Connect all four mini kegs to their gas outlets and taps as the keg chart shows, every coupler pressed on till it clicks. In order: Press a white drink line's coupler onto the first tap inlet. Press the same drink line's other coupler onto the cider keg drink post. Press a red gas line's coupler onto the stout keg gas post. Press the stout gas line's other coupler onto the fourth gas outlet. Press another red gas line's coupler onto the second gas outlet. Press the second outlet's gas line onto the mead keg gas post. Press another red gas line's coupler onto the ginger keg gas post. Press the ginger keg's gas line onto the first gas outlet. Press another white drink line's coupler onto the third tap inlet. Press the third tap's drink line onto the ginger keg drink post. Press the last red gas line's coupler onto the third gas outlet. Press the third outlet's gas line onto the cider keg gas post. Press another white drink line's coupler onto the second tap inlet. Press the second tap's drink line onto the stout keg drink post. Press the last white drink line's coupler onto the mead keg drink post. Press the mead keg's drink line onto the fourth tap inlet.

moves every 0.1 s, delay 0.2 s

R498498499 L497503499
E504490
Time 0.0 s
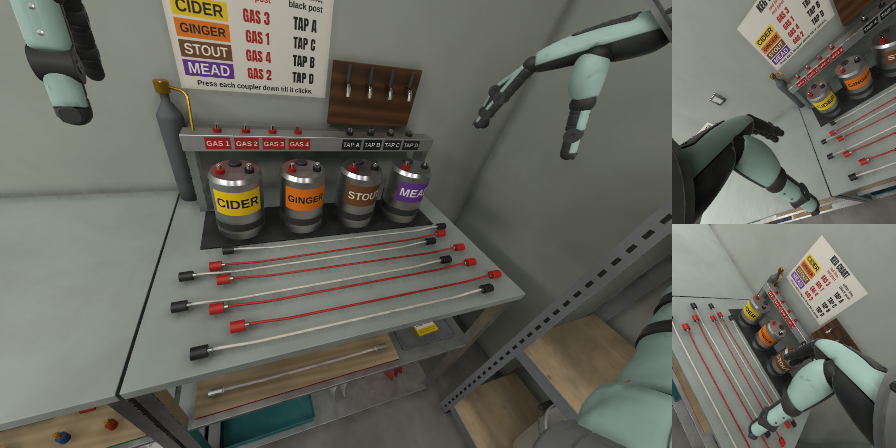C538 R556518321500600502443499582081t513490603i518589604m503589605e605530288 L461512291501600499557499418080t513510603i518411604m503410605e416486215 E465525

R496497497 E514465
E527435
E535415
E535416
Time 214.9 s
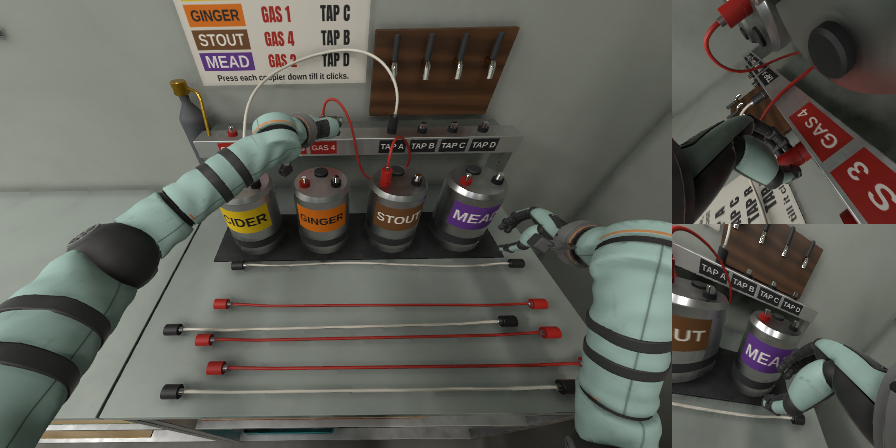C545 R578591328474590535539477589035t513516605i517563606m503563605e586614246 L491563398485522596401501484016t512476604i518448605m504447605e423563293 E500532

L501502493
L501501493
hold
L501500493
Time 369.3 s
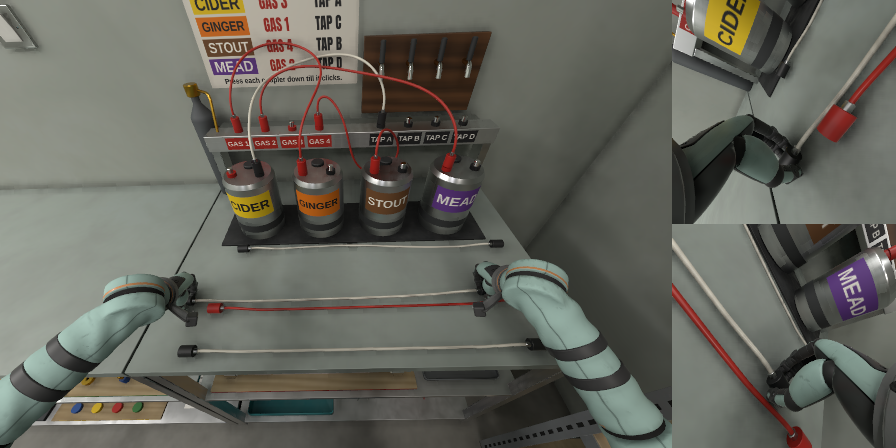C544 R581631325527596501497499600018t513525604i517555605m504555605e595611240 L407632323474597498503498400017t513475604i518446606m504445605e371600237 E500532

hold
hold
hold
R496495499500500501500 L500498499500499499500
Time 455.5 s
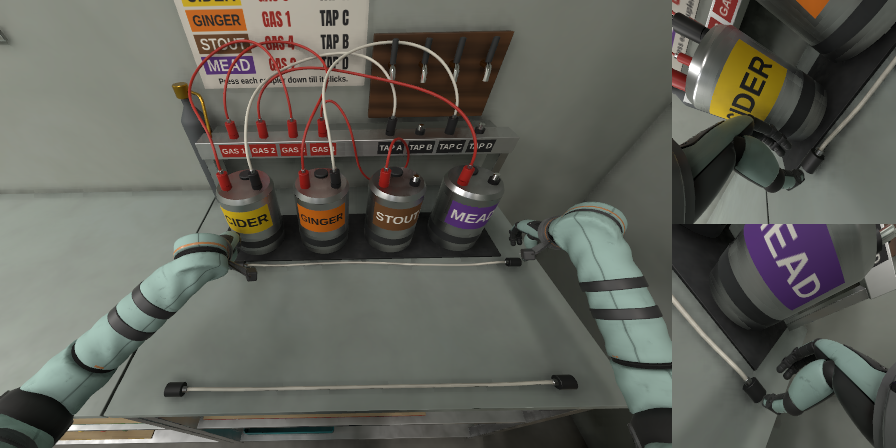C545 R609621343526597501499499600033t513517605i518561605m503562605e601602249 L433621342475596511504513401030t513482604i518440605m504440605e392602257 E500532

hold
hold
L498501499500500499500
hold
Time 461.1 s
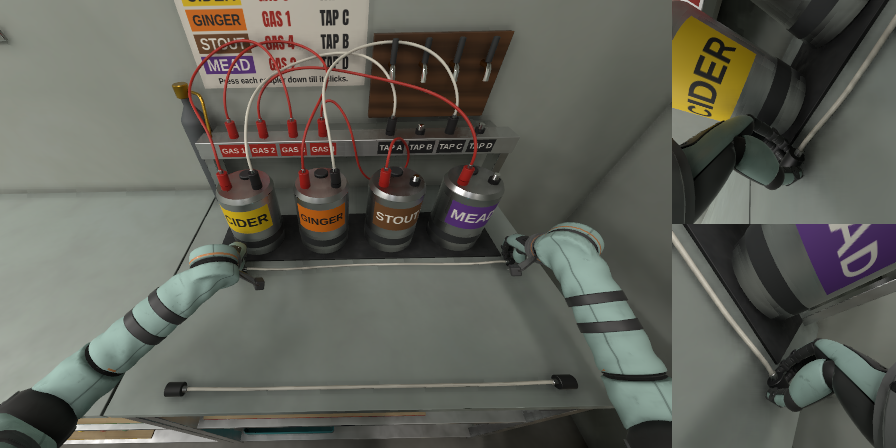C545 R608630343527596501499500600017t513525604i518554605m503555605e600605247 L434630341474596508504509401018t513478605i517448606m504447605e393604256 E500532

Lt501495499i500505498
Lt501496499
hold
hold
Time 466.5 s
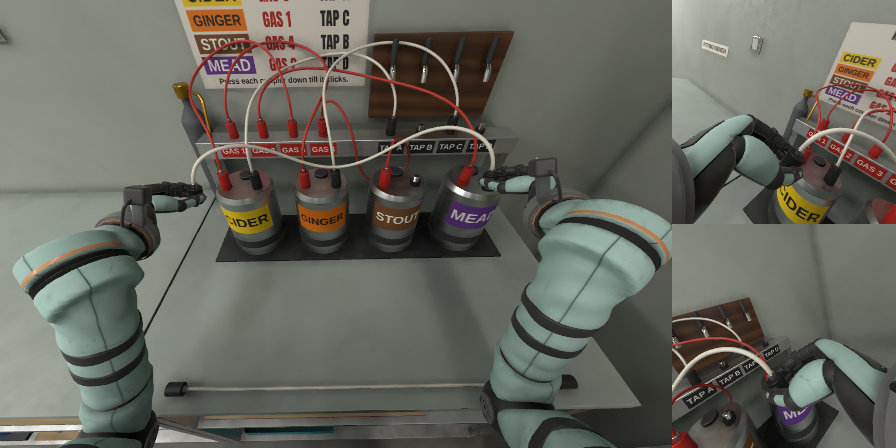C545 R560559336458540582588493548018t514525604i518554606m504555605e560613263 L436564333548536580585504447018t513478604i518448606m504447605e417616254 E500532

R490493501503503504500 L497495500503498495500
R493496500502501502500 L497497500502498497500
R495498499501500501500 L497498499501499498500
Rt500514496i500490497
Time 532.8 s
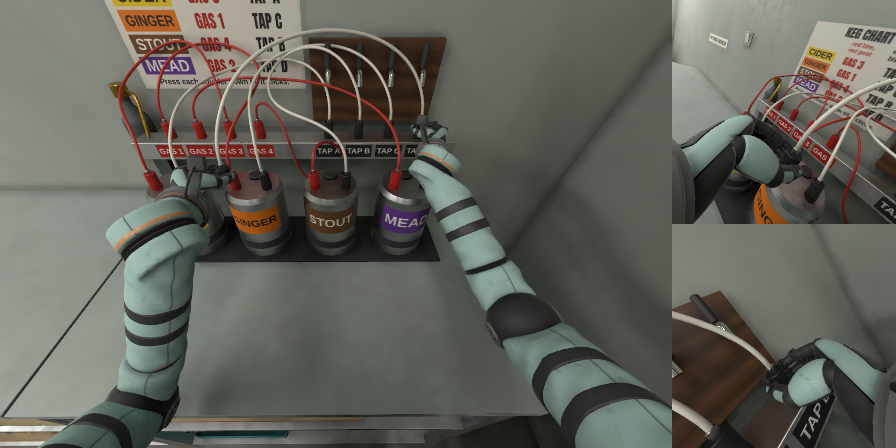C545 R548566401461515591592498540010t519529603i521552605m504550604e568590287 L448562344543532584589501454017t513476605i518446605m504446605e427612266 E500532

Rt504530484
hold
hold
hold
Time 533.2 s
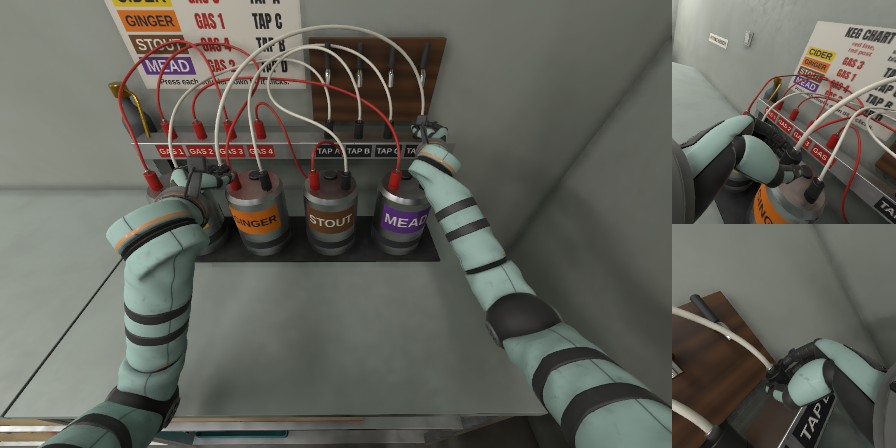C545 R548566401461515591592498540010t519529603i521552605m503550604e568590287 L448562344543532584589501454017t513476605i518446605m504446605e427612266 E500532

hold
hold
hold
hold
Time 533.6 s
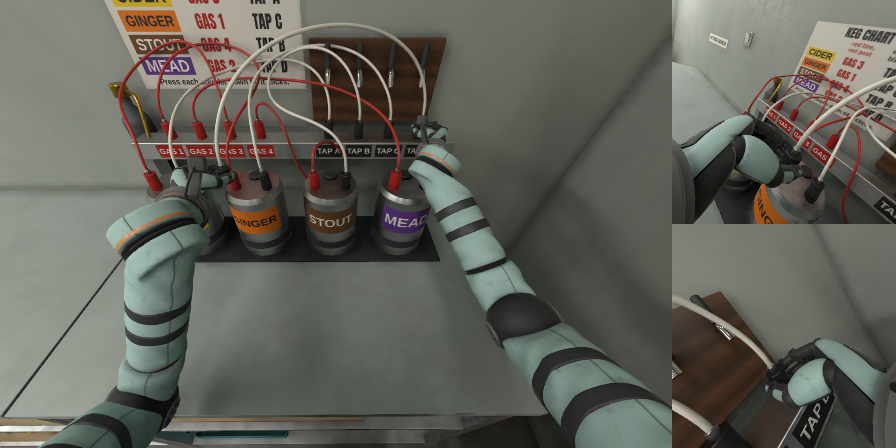C545 R548566401461515591592498540010t520529603i522552605m503550604e568590287 L448562344543532584589501454017t513476605i518446605m504446605e427612267 E500532

hold
hold
hold
hold
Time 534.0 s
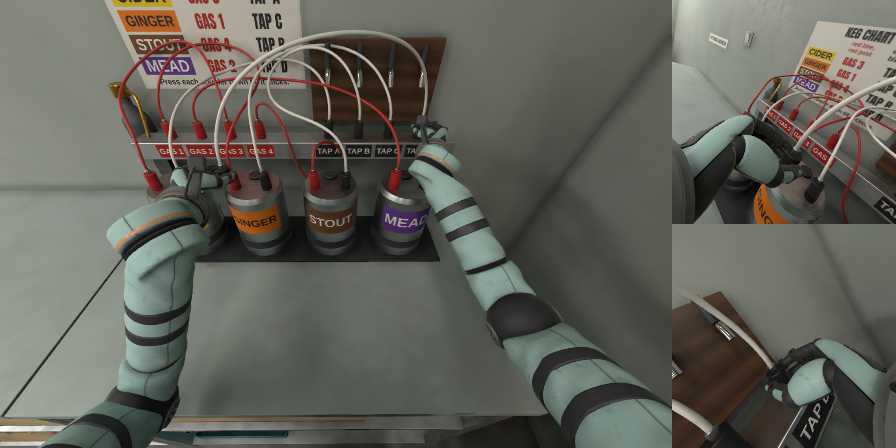C545 R548566401461515591592498540010t520529603i522552605m503550604e568590287 L448562344543532584589501454017t513476605i518446605m504446605e427612267 E500532

hold
Rt504529484i495480491
hold
hold
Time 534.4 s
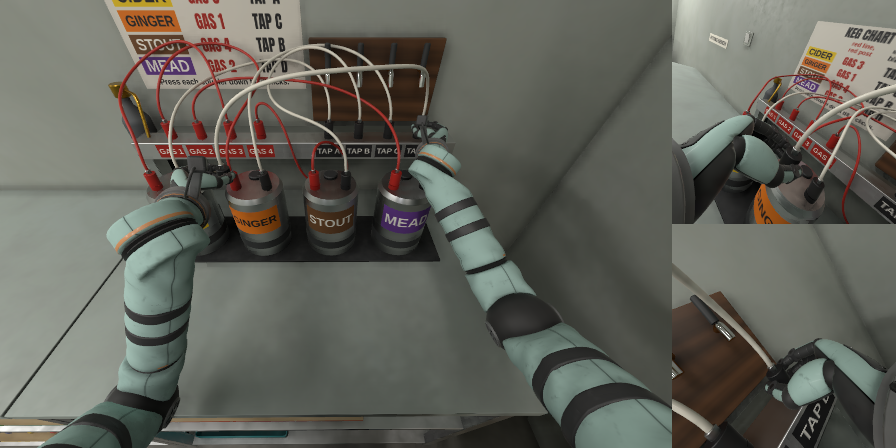C545 R548566401461515591592498540010t520529603i521552605m503550604e568590287 L448562344543532584589501454017t513476605i518446605m504446605e427612267 E500532

hold
hold
Rt502528485
hold
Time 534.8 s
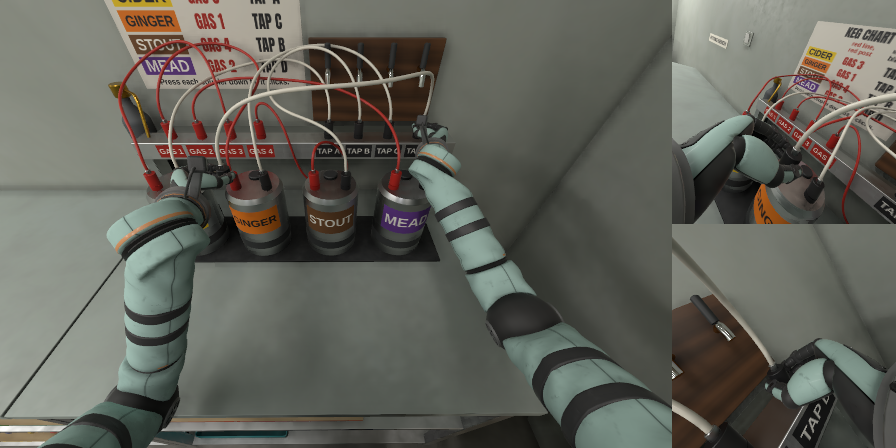C545 R549566401461515591592498540009t522530602i517553605m503549604e568590287 L448562344543532584589501454017t513476605i518446605m504446605e427612266 E500532

Lt500485495i499506498m500504498
hold
hold
Rt501527486
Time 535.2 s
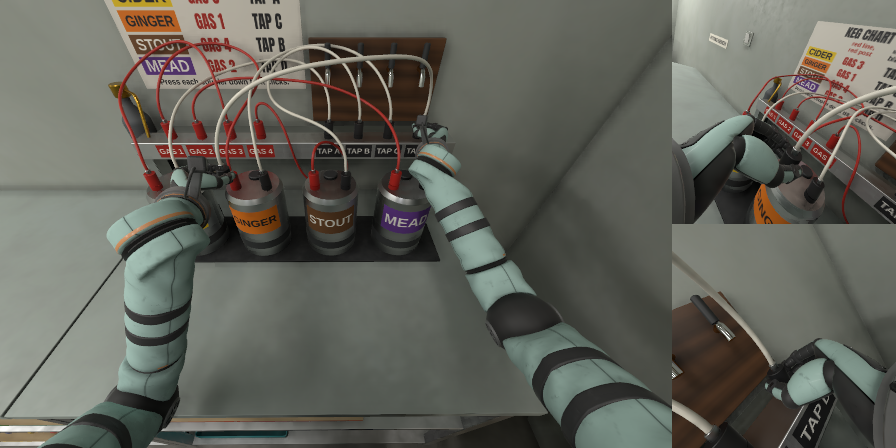C545 R549566401461515591592498540009t522530602i517553605m503549604e568590287 L448562344543532584589501454017t513476604i518446605m504445605e427612266 E500532

Lt501487496i500508498
hold
R503497497
R502498496
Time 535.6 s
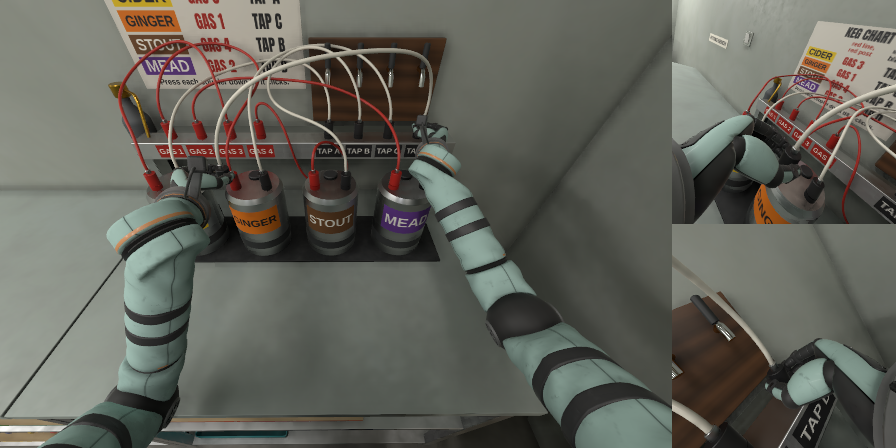C545 R549566401461515591592498540009t521530602i517553605m503549604e568590287 L448562344543532584589501454017t512475604i518445605m504445605e427612266 E500532

R502500496
R502503497
R502504497t500527486
hold
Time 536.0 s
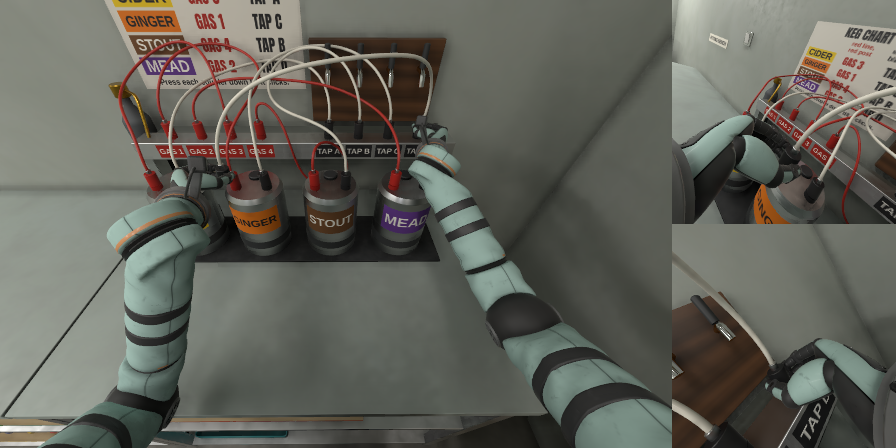C544 R548566401461514591592498540009t522530602i517554605m503550604e568590287 L448562344543532584589501454017t512475604i518445605m504445605e427612267 E500532

hold
hold
R502501497t498519492i500484495m500496498
R502499497t499506498i500495499m500499499
Rt500499500i499500500m500501500
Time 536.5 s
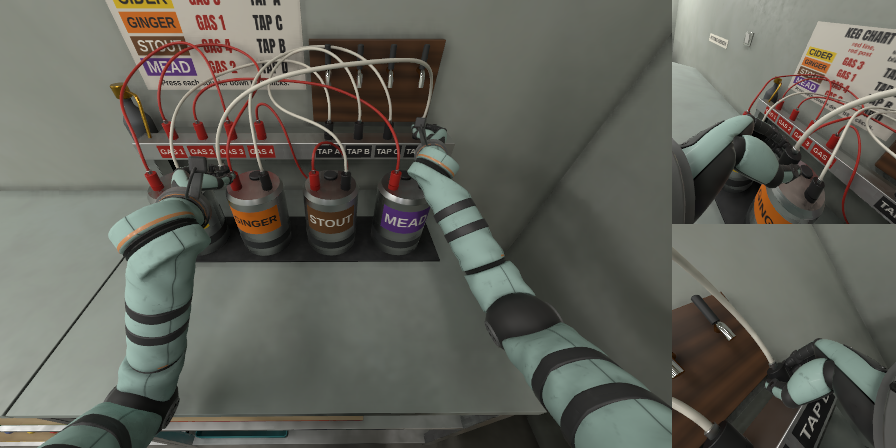C544 R548566401461514591592497540009t522531602i518554605m504550604e568590288 L448562345543532584589501454017t512475604i518445605m504445605e427612267 E500532

Rt500499500i499501500m500501500
Rt500499500i499501500m500502500
Rt500499499i500502499m500503500
Rt498493500i500506499m500509500
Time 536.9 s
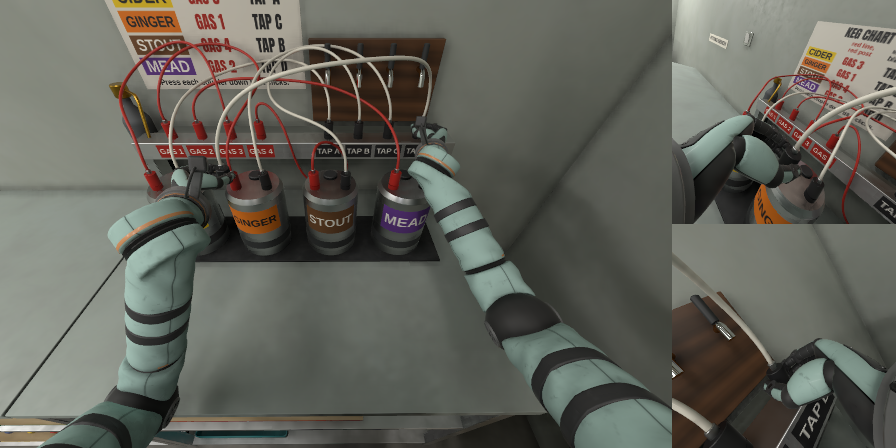C544 R548566401461515591592498540013t522528603i518557606m504551605e567590288 L448562344543532584589501454017t512475604i518445605m504445605e427612267 E500532

Rt494488501i500510499m500514500
Rt492489502i500508500m500515501
Ri500502500m499514501
Rt496498501i500498501m500504501
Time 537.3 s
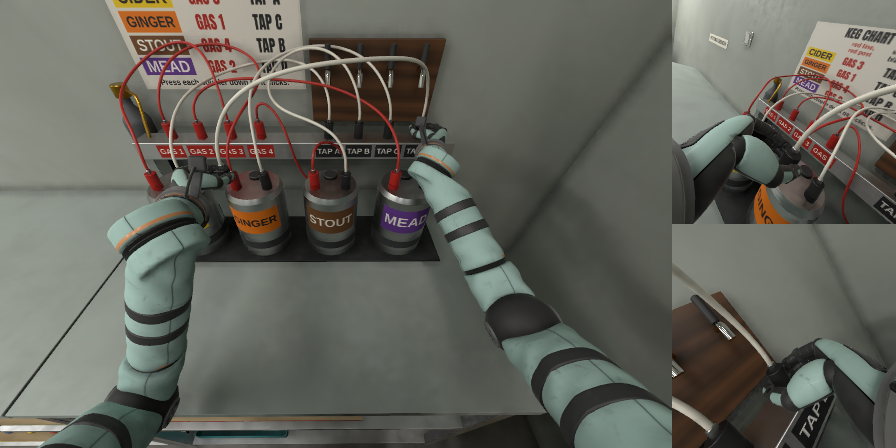C544 R548566401461515591592498539030t519520603i518564605m504560604e567591288 L448562344543532584589501454017t512475604i518445605m504445605e427612267 E500532

Rm500498500
Ri500498500m500495500 Lt502487496
Rt499500500
hold
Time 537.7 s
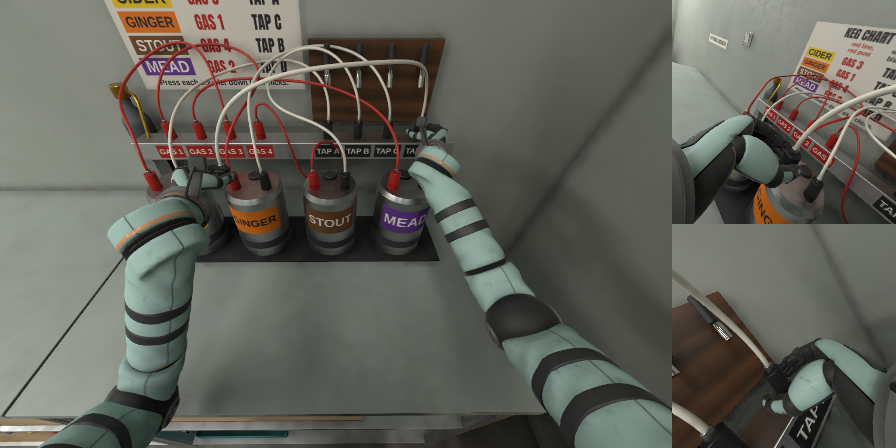C544 R549567401461515591592498539037t514516605i518564606m504566605e567590288 L448562344543532584589501454017t512475604i518445605m504445605e427612267 E500532

R500498499
hold
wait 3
R503496494 L504498499
R506494489 L508497499
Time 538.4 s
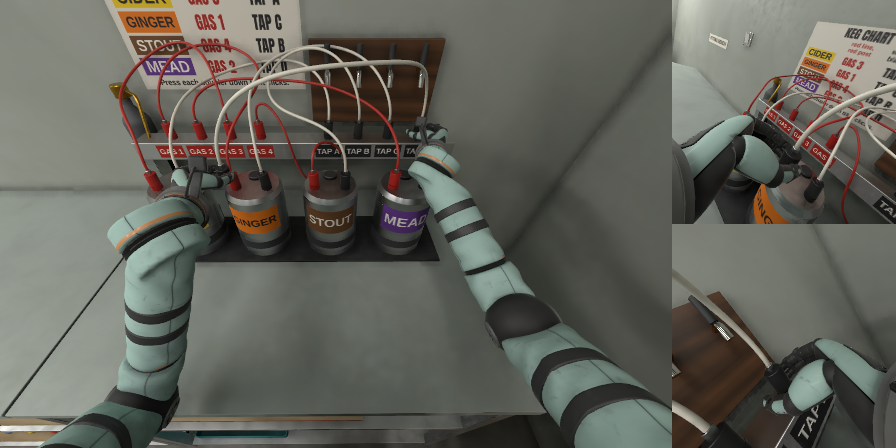C544 R548566401461515591592498539035t513516605i518563605m503563605e567590288 L448562344543532584589501454017t513475604i518445605m504445605e427612267 E500532

R509491483 L513497499
R511488478e512508492 L517497499
R514485475499501500500 L520497498
R516485474499503500500 L522499498500501500500
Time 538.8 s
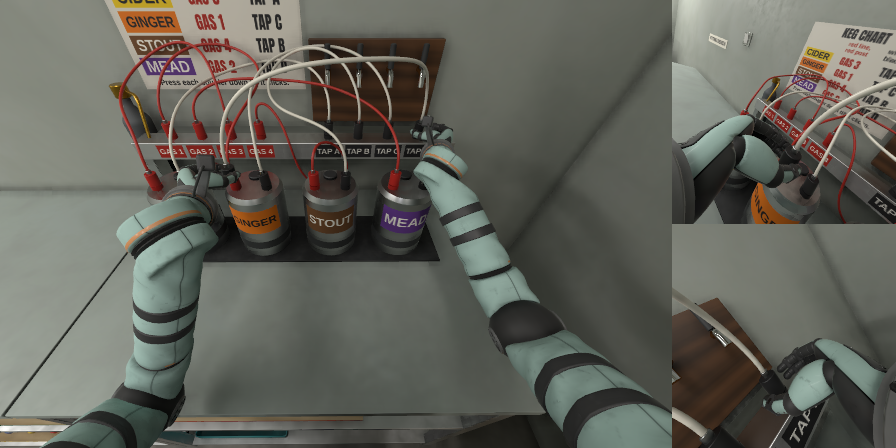C544 R551564395461515591592498539035t513516605i518563605m503563605e571594284 L452562345543532584589501454017t513475604i518445605m504445605e431612268 E500532

R516487474499503500500 L522499499e510498504
R516487474498503500500 L522499499
R517485473498504499500e507505494 L521499499500501500500
R518485473498504499500 L521499498500502499500
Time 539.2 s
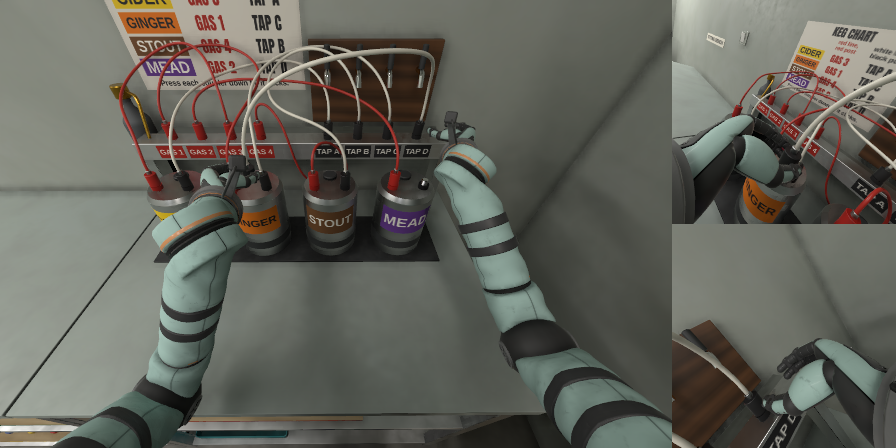C544 R558559384465517592593499536035t513516605i518563605m503563605e574598281 L462562345544532584589501454017t513475604i518445605m504445605e437611270 E500532

R518485473498504500500 L521498498
R518485473498504500500 L522498499e510496504
R518485474498504499500 L522498500501501500500
R518485475498504499500 L522498500
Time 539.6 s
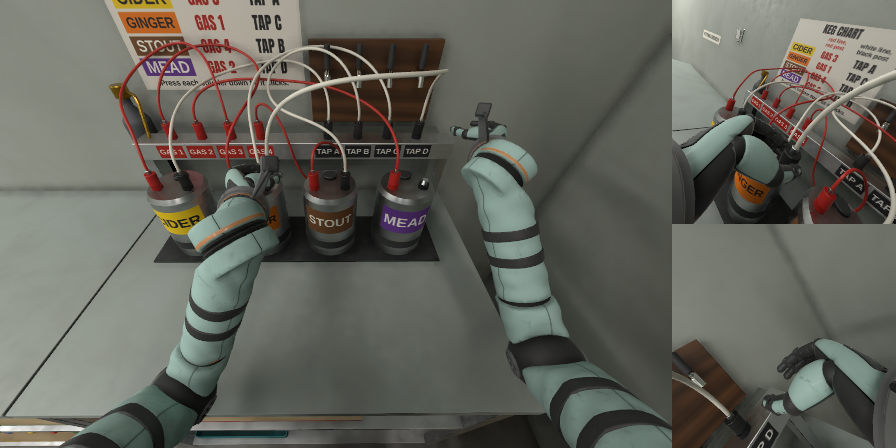C544 R567553373470520593595500531035t513516605i518563605m503563605e576601278 L471562344545532583588500452017t513475604i518445605m504445605e443610271 E500532

R517488479499503500500e505500499 L519498499500501500500
R515490482499503500500 L515499499
R511492486 L510499499500501499500
R506493491499502500500 L505498499
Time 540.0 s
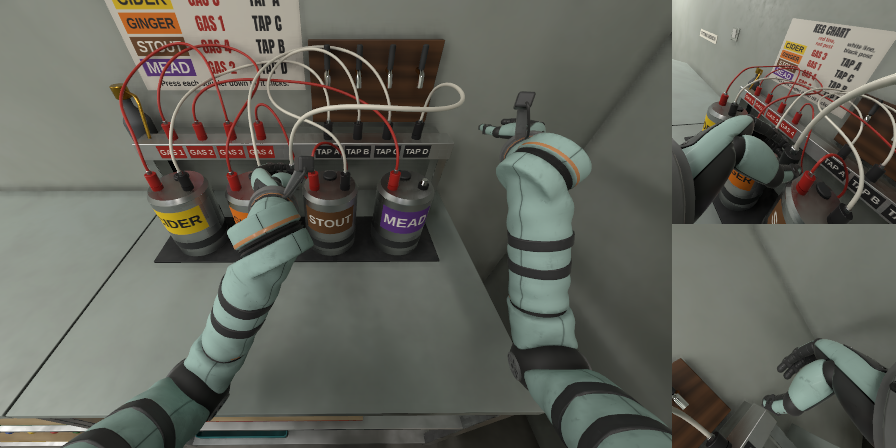C544 R575548363475522594597500526035t513516605i518563605m503563605e577601277 L480562345546531583587501451017t513475604i518445605m504445605e448609272 E500532

L502498499
R499497498
L499498499
hold
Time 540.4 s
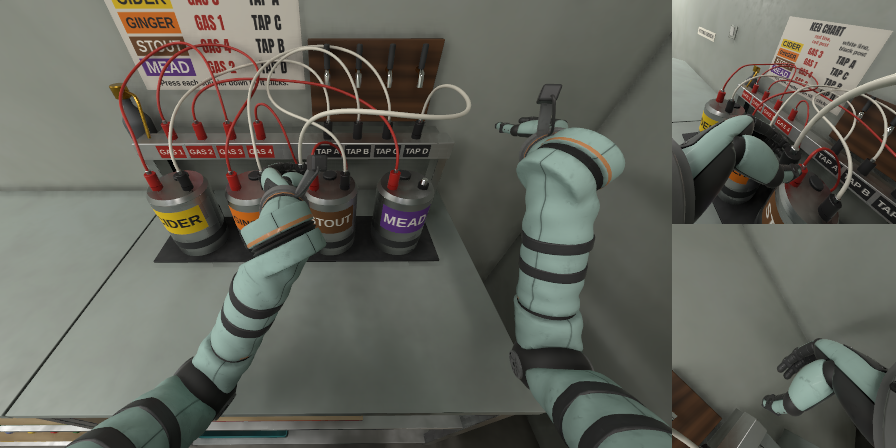C544 R577546360477523594597500524035t513516605i518563605m503563605e577601277 L483562345547531583587500451017t513475604i518445605m504445605e449608272 E500532

hold
hold
L498499499
R498498499
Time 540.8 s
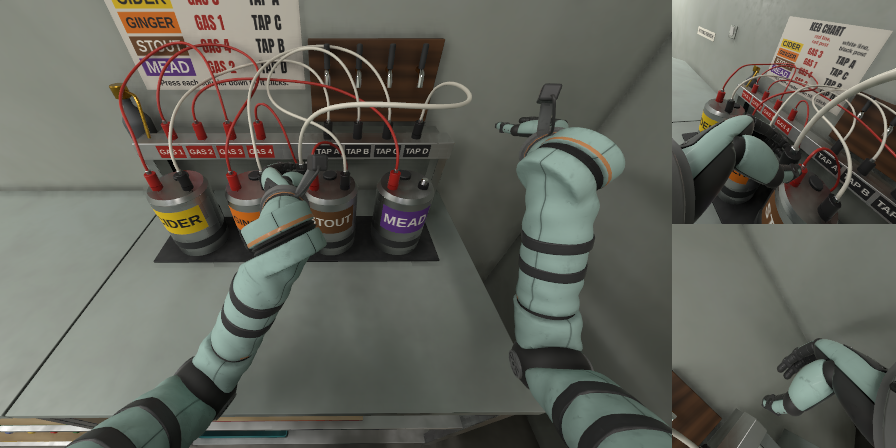C544 R577546360477523594597500524035t513516605i518563605m503563605e577601277 L483562345547531583587500451017t513475604i518445605m504445605e449608272 E500532

hold
hold
hold
hold
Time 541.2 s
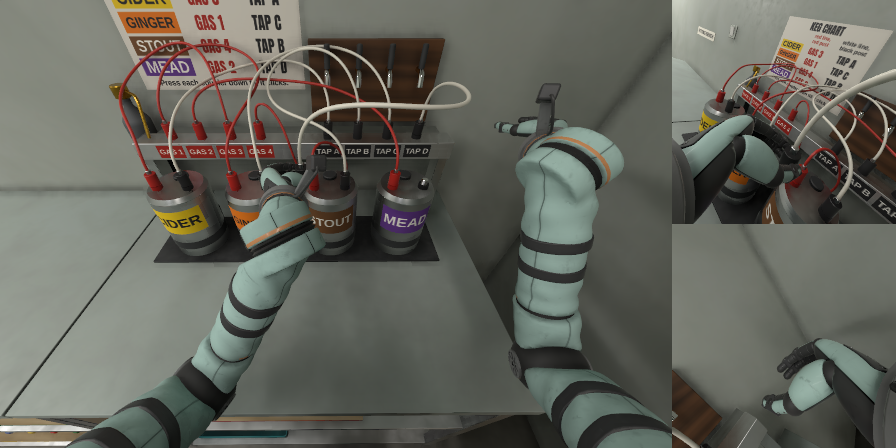C544 R577546360477523594597500524035t513516605i518563605m503563605e577601278 L483562345547531583587500451017t513475604i518445605m504445605e449609272 E500532

R501497497 L505499498
R502496494 L511499498e503497503
R504495491500501499500 L518499498499501501500
R506493490 L524500499
R507492489499502500500 L529500500499501500500e510490508
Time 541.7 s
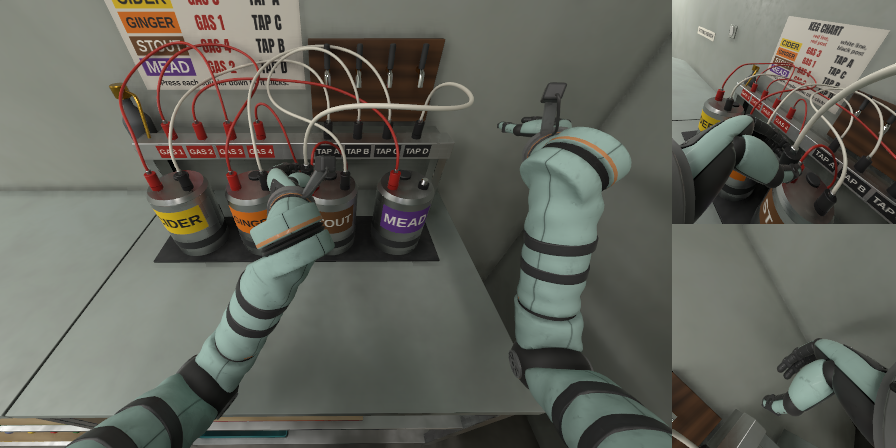C544 R578545358478524595597500523035t513516605i518563605m503563605e577601277 L488562345547532582587500450017t513475604i518445605m504445605e451607273 E500532

R508492487499502500500 L532499501499502500500e507487512
R507492486499502500500 L531500501e508485512
R508491486499502499500 L531500501499502501500e507483513
R507490486499502499500 L531500503e506481515
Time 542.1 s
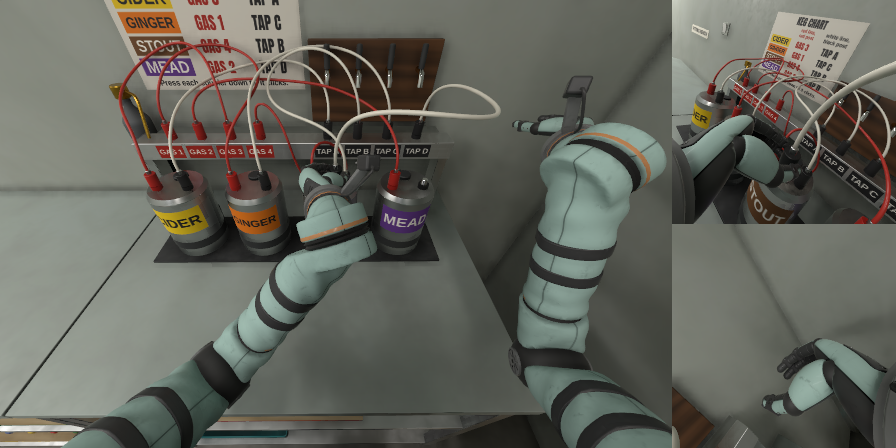C544 R582543353480525595598500521035t513516605i518563605m503563605e576601278 L502563345548533581586500449017t513475604i518445605m504445605e456602277 E500532

R507490486499502500500 L532501504499502500500e507479515
R507490486499502500500 L531502505e507477515
R507490486 L530501506499502500500e510478512
R507491486499502499500 L529501507
